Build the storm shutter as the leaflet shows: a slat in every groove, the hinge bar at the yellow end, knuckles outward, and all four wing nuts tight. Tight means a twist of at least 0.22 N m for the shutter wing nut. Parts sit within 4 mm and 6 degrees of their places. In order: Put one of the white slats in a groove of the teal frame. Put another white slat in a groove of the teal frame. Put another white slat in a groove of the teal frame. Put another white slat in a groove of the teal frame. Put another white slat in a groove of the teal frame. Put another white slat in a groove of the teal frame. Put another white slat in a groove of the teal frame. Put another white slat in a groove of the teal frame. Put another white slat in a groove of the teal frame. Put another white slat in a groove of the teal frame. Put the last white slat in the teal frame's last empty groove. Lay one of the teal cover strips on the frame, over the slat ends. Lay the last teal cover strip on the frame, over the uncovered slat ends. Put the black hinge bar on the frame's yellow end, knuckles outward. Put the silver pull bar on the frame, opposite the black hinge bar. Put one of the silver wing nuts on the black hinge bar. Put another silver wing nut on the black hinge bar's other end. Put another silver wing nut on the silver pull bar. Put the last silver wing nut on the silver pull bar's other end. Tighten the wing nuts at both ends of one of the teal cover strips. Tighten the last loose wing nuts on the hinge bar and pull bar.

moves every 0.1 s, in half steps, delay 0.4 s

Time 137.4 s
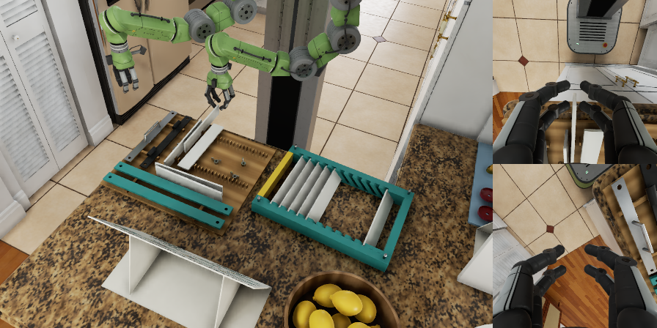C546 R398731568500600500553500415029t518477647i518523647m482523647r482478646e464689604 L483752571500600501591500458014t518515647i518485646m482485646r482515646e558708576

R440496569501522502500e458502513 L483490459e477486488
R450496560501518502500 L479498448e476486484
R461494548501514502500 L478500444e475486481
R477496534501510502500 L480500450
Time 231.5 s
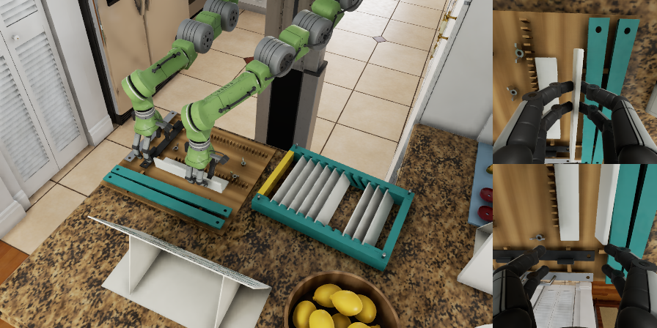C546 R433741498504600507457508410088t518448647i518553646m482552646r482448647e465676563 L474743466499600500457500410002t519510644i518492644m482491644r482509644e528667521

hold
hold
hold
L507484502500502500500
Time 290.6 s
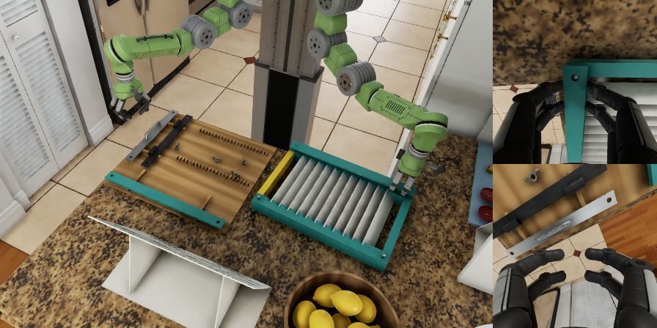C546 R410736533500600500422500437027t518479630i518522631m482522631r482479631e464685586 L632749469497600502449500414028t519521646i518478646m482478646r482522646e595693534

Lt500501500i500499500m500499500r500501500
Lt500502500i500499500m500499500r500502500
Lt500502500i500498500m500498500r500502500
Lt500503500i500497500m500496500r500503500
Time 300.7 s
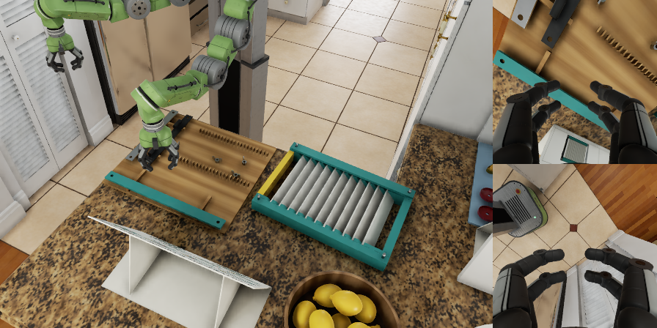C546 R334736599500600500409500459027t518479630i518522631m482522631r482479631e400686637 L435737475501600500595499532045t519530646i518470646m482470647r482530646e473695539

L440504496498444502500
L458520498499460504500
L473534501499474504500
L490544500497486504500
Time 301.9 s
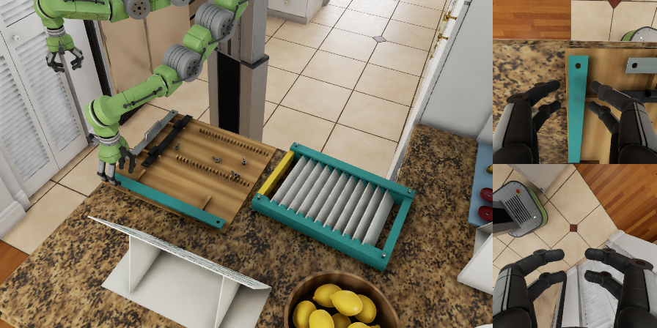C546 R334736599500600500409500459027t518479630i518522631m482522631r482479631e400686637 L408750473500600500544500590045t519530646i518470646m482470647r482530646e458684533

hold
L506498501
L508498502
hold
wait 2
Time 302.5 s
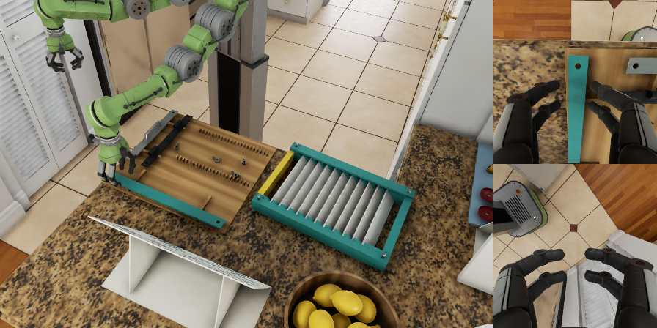C546 R334736599500600500409500459027t518479630i518522631m482522631r482479631e400685637 L408750473499600500544501590045t519530646i518470646m482470647r482530646e458684533

L501508506
L498516508
L498518508
L499516506
L501516506
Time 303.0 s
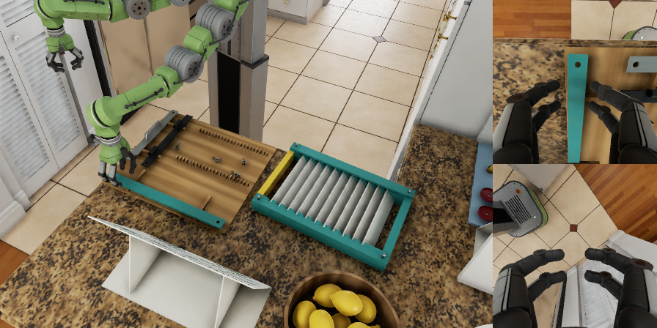C546 R334736599500600500409500459027t518479630i518522631m482522631r482479631e400685637 L409750473499600500544501590045t519530646i518470646m482470647r482530646e458684534

L503516505
L504512503
L504508503
L504504503
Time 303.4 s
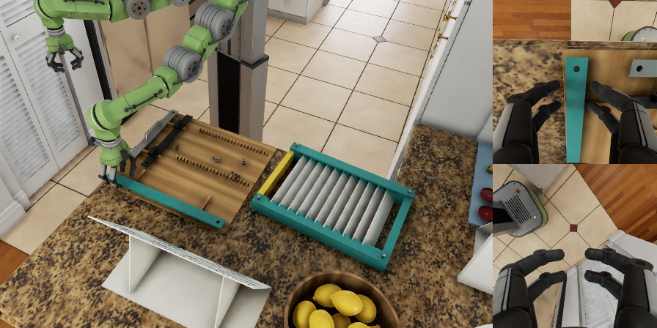C546 R334736599500600500409500459027t518479630i518522631m482522631r482479631e400686637 L408754474500600500544500590045t519530646i518470646m482470647r482530646e458684534

hold
hold
Lt500497500i500502500m500503500r500498500
Lt500492500i500508500m500508500r500492500
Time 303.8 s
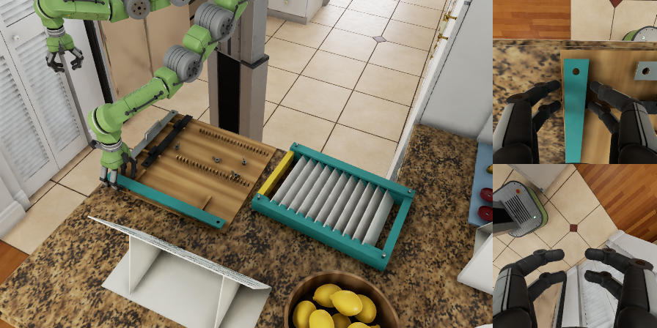C546 R334736599500600500409500459027t518479630i518522631m482522631r482479631e400685637 L408757474500600500544501590045t519530646i518470646m482470647r482530646e458684534

Lt500497499i500505499m500505499r500495499
Lt500486495i500522493m500521493r500478493
Lt500496500i500503500m500503500r500497500
Lt500497500i500505499m500505499r500494499
Lt500484495i500524491m500525491r500475491
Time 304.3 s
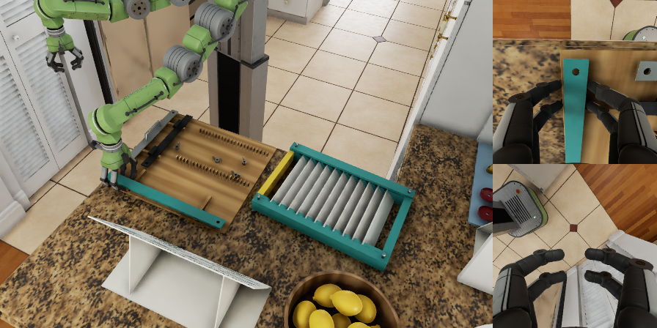C546 R334736599500600500409500459027t518479630i518522631m482522631r482479631e400686637 L408758474500600500544501590036t519525646i518474646m482474647r482526646e458684534

Lt500471486i500541477m500542477r500459477
Lt500469483i500544474m500544473r500456473
L502490502t500470485i500541477m500542476r500458476
L502478502t500472486i500540478m500541477r500459477
L504468503t500473487
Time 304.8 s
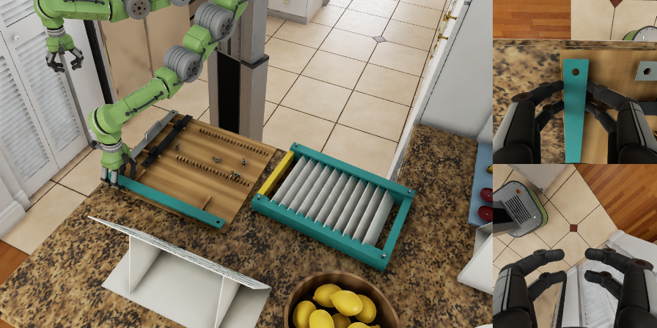C546 R334736599500600500409500459027t518479630i518522631m482522631r482479631e400685637 L408758474500600500544501590029t519523646i518478646m482478646r482522646e458684534

L505462503m500540477r500460478
L505460503500500498500
L504460503
L502468502
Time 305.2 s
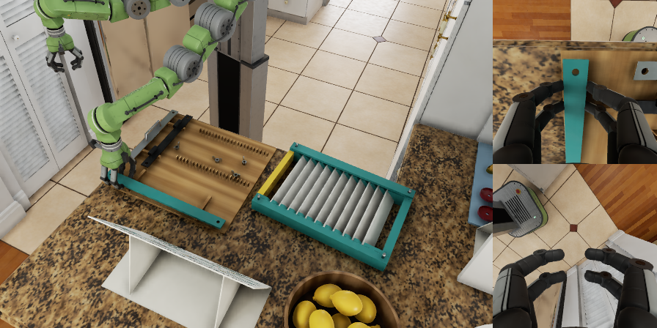C546 R334736599500600500409500459027t518479630i518522631m482522631r482479631e400685637 L408756474499600500544501590027t519521645i518478645m482478645r482522645e458685534

L502480502
L502490502
hold
hold
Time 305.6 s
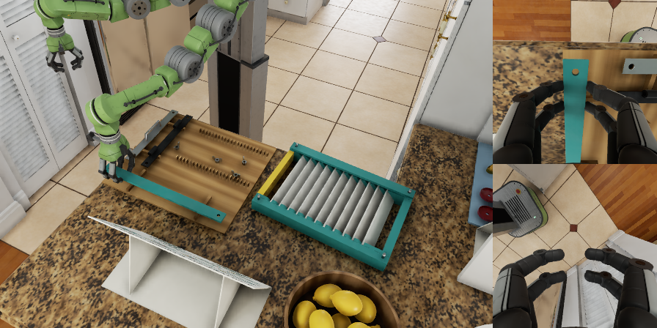C546 R334736599500600500409500459027t518479630i518522631m482522631r482479631e400685637 L408748474499600500544501590027t519522645i518478645m482478645r482522645e458685534

L505482503
L507468504
L514454501
L527450497
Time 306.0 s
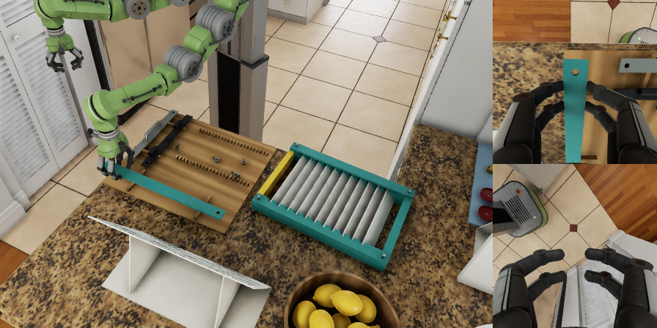C546 R334736599500600500409500459027t518479630i518522631m482522631r482479631e400685637 L408746474500600500544500590027t519522645i518478645m482478645r482522645e458684534

L551462492498502498500
L576480487
L599494485
L615500485500502498500
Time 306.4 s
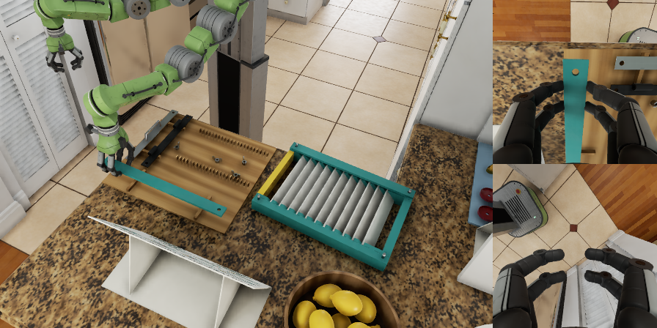C546 R334736599500600500409500459027t518479630i518522631m482522631r482479631e400686637 L409740474500600500544501590027t519522645i518478645m482478645r482522645e459685534

L623502486
L626498485
L622498484500502498500
L618502483
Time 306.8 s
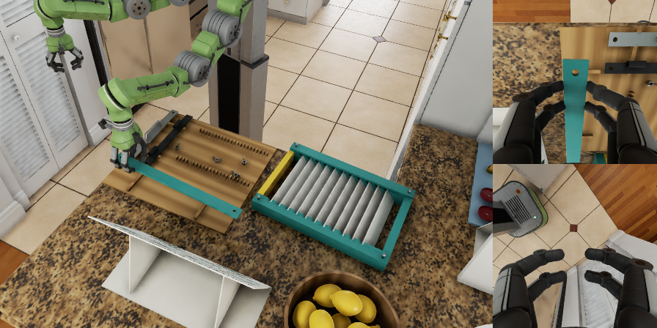C546 R334736599500600500409500459027t518479630i518522631m482522631r482479631e400685637 L427735471500600499545501589027t519521645i518478645m482479645r482522645e470692535

L622500484501502496500
L626496485501502496500
L623494486
L623494486500502498500
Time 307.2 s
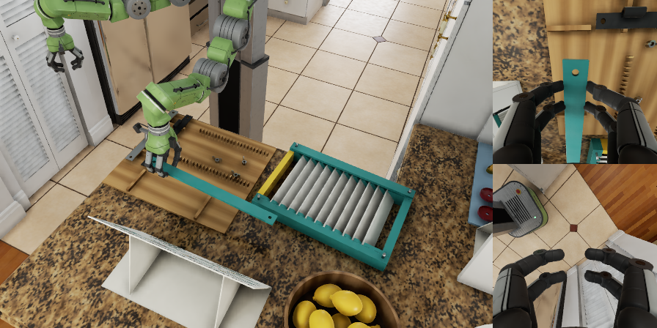C546 R334736599500600500409500459027t518479630i518522631m482522631r482479631e400685637 L453735468499600498547502588027t519521645i518478645m482479645r482522645e483697536

L621496488
L621498488
L619500487499502496500
L619498485
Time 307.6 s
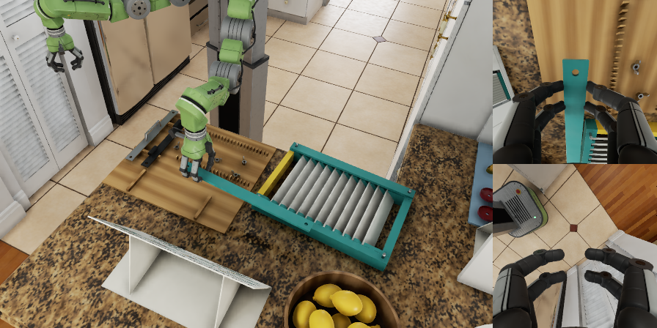C546 R334736599500600500409500459027t518479630i518522631m482522631r482479631e400685637 L476735464500600499548501588027t519521645i518478645m482479645r482522645e492698536

L613498486498502498500
L603496486
L586498487
L571504490498502498500
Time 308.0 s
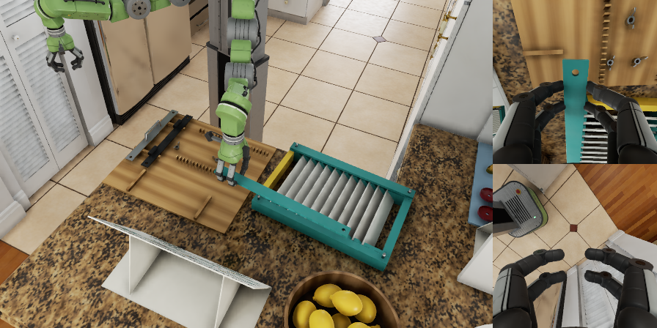C546 R334736599500600500409500459027t518479630i518522631m482522631r482479631e400685637 L502735461501600499549501587027t519521645i518478645m482479645r482522645e503697535

L548518495
L527530499
L510528502
L502520502
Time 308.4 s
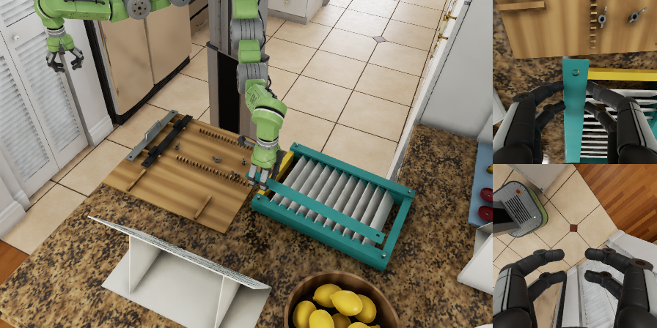C546 R334736599500600500409500459027t518479630i518522631m482522631r482479631e400685637 L524735457501600499550501587027t519521645i518478645m482479645r482522645e512694531

L500510502
hold
hold
L499496504
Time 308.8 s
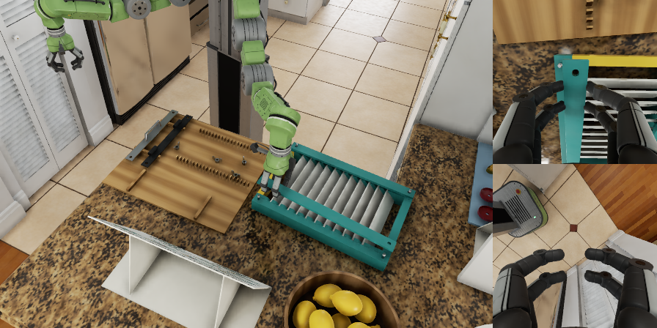C546 R334736599500600500409500459027t518479630i518522631m482522631r482479631e400685637 L531740456501600499551501586027t519521645i518478645m482479645r482522645e516695531

L498496502
L491500492
L486504481498500498500
L482506476499500496500
L484508478
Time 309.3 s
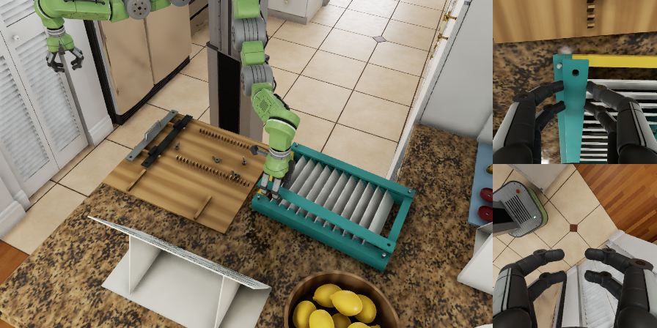C546 R334736599500600500409500459027t518479630i518522631m482522631r482479631e400685637 L531742456502600498551501586027t519521645i518478645m482479645r482522645e515696531

L490512488
L495514495
L498508500
hold
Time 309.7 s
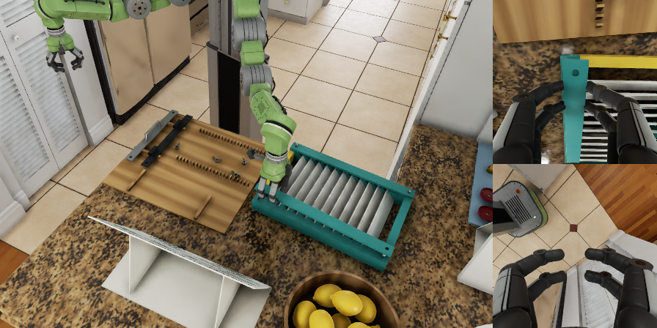C546 R334736599500600500409500459027t518479630i518522631m482522631r482479631e400685637 L529743452503600498551500586027t519521645i518478645m482479645r482522645e514694528

hold
hold
L499498504
hold
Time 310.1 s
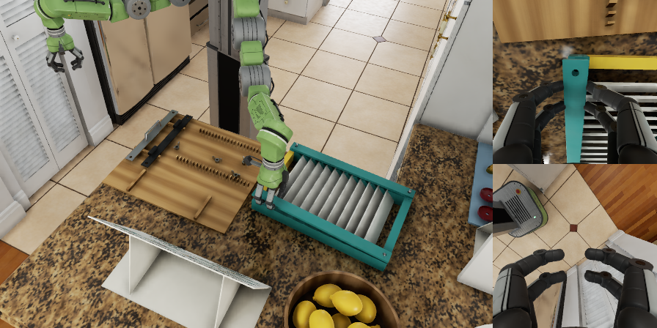C546 R334736599500600500409500459027t518479630i518522631m482522631r482479631e400685637 L528746449503600498551500586027t519521645i518478645m482479645r482522645e514693526

hold
L499502504
L499504504498498498500
L499506504
L500504502
L500504502498502500500
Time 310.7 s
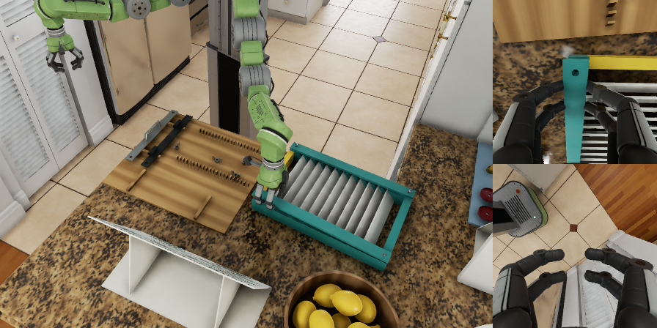C546 R334736599500600500409500459027t518479630i518522631m482522631r482479631e400685637 L527746450503600498551500586027t519521645i518478645m482479645r482522645e514693527

L502504502
L501506504
hold
L497500504
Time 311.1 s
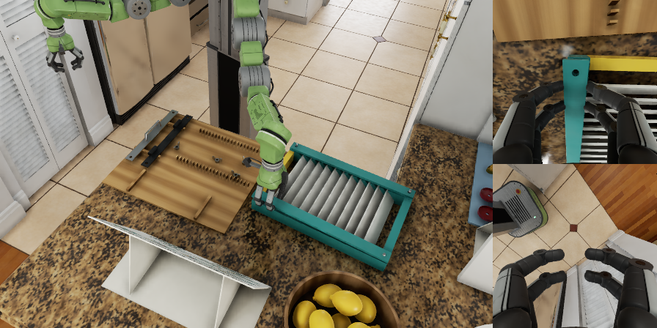C546 R334736599500600500409500459027t518479630i518522631m482522631r482479631e400685637 L527748450504600498550500587027t519522645i518478645m482479645r482522645e513694527

Le499486496
L498498502
L500500502
hold
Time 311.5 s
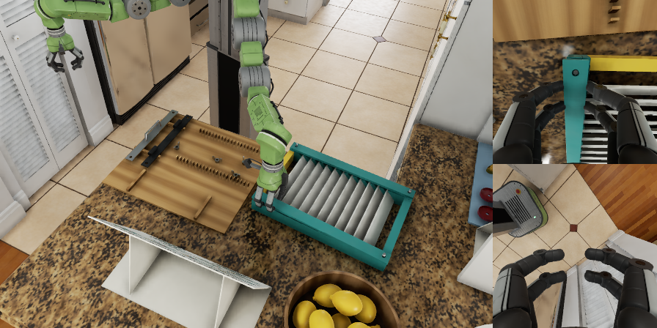C546 R334736599500600500409500459027t518479630i518522631m482522631r482479631e400685637 L528749450504600497551501586027t519521645i518478645m482479645r482522645e513695528

L502502502
hold
Lt500486495i500522492m500522491r500478491
Lt499500500i500501500m500501500r500499500
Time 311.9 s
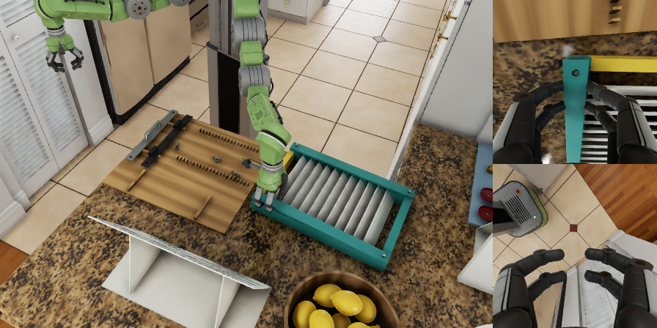C546 R334736599500600500409500459027t518479630i518522631m482522631r482479631e400685637 L527750450504600497551501586027t519522645i518478645m482479645r482522645e513694528

Lt500501500i500499500m500499500r500501500
Lt500501500i500499500m500499500r500501500
L501504504502500500500t500501500i500499500m500499500r500501500
Lt500502500i500499500m500498500r500501500
L500498502i500499500r500501500
hold
Lt500501500i500498500m500498500r500502500
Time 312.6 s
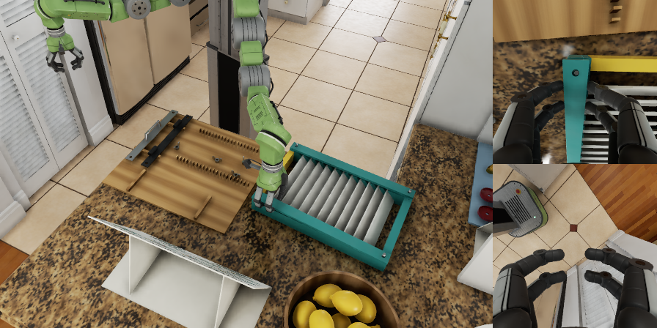C546 R334736599500600500409500459027t518479630i518522631m482522631r482479631e400686637 L527750450504600497551501586032t519524645i518476646m482476646r482524646e513694528

Lt500502501i500497501
Lm500498501r500502501
Lr500502501
Lt500501500i500499500
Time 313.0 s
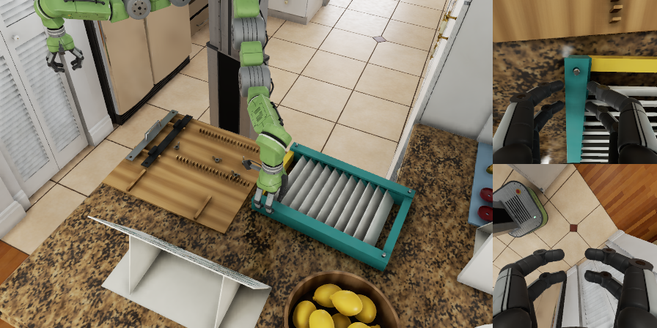C546 R334736599500600500409500459027t518479630i518522631m482522631r482479631e400685637 L527750450504600498551500586035t518526646i518475646m482474646r482525646e513694527

Lm500499500
hold
L497496504
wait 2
L499498504
hold
L499496504
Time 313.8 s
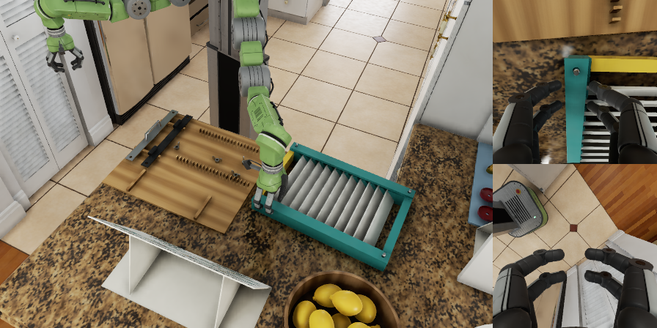C546 R334736599500600500409500459027t518479630i518522631m482522631r482479631e400685637 L527750450504600498551500586041t518529646i518472646m482471647r482528647e513694527

L499482504
L499466506
L494450509500502500500
L489444514500506500500m500501500r500499500
L472454529500514500500t500496500i500506499m500506499r500494499
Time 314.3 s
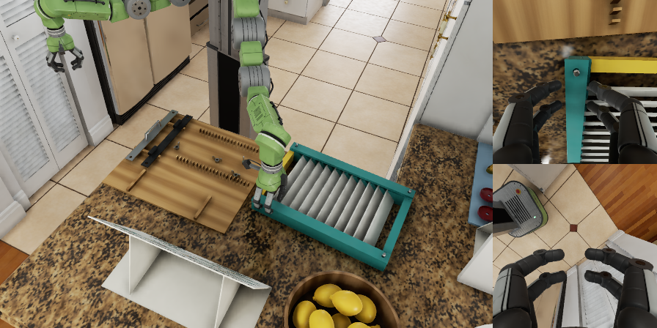C546 R334736599500600500409500459027t518479630i518522631m482522631r482479631e400685637 L527750450504600498551500586041t518529646i518472646m482471647r482528647e513694527

L450474545500522500500t500499500i500501500m500501500r500499500
L428488563502532500500
L413494578504540501500
L403496585504546501500
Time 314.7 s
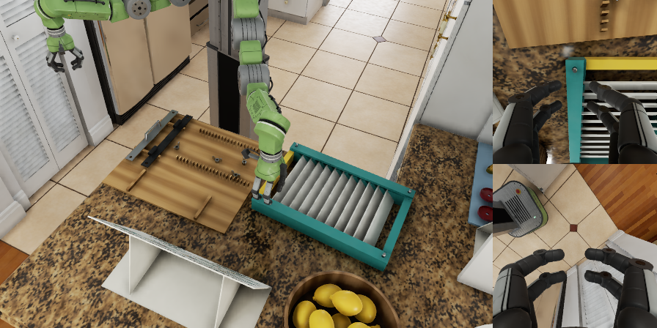C546 R334736599500600500409500459027t518479630i518522631m482522631r482479631e400685637 L525740452504600497553501585041t518528646i518472646m482472647r482528647e513693528

L403498585504548501500
L403500585504548501500
L405500587504548501500
L405502587504548501500
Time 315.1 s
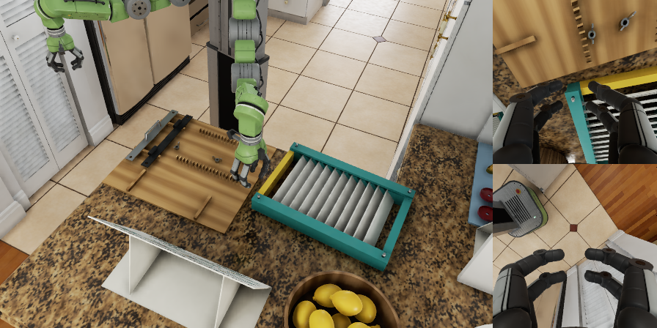C546 R334736599500600500409500459027t518479630i518522631m482522631r482479631e400685637 L509737465503600496573500568038t518527646i518473646m482473647r482527647e506699539

L403504586504546501500
L401502586504546501500
L401498588504548503500
L401502586506548501500
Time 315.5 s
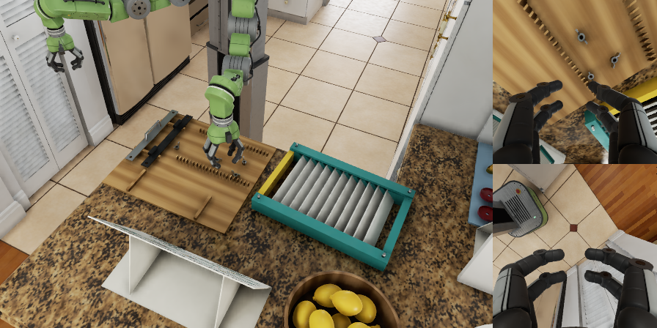C546 R334736599500600500409500459027t518479630i518522631m482522631r482479631e400685637 L488737483502600496592500539039t518528646i518473646m482473647r482527647e499703554

L404506583506548501500
L410506582504546501500
L417502579502542500500
L428500571504538501500
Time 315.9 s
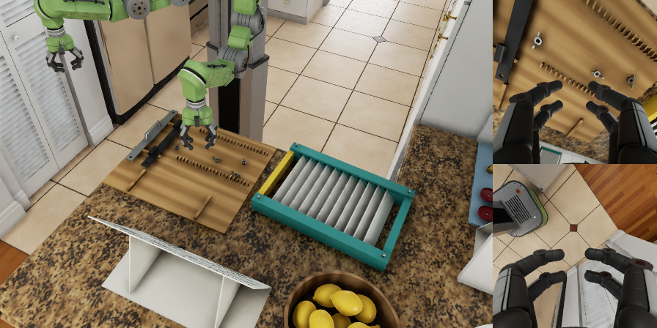C546 R334736599500600500409500459027t518479630i518522631m482522631r482479631e400685637 L467737501501600497600499505039t518528646i518473646m482473647r482527647e495703568

L441504559504532503500
L456522544502522502500
L468538528502514500500
L483548513502508500500
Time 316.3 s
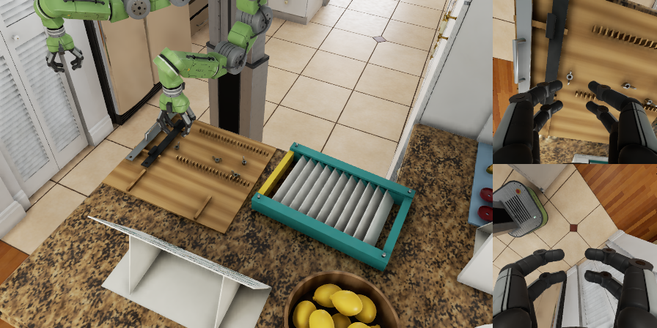C546 R334736599500600500409500459027t518479630i518522631m482522631r482479631e400685637 L446737520501600499595499470039t518528646i518473646m482473647r482527647e492703575

L495550503
L502540502
L504528503
L502512502
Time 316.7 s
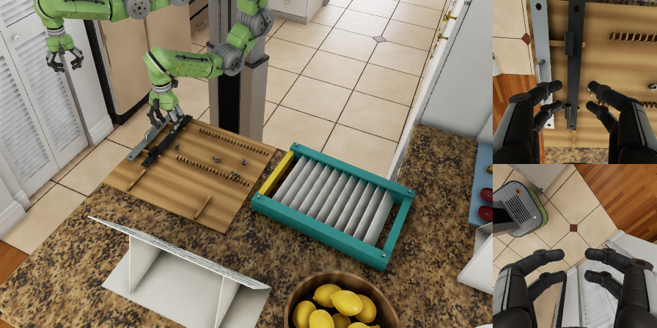C546 R334736599500600500409500459027t518479630i518522631m482522631r482479631e400686637 L439743526501600500591499459039t518528646i518473646m482473647r482527647e491706577

hold
L502498500
hold
hold
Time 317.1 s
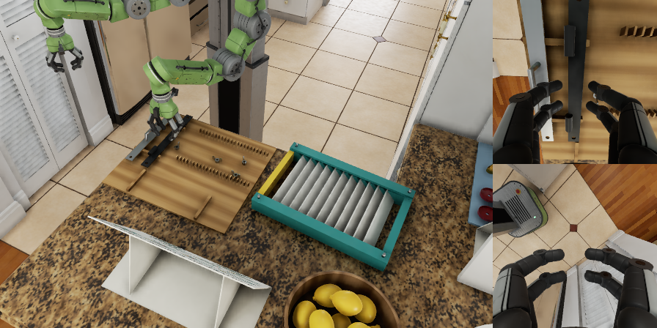C546 R334736599500600500409500459027t518479630i518522631m482522631r482479631e400685637 L438751526501600500591500458039t518528646i518473646m482473647r482527647e491712577

hold
L504500501
L504500499
hold
Le510454510
hold
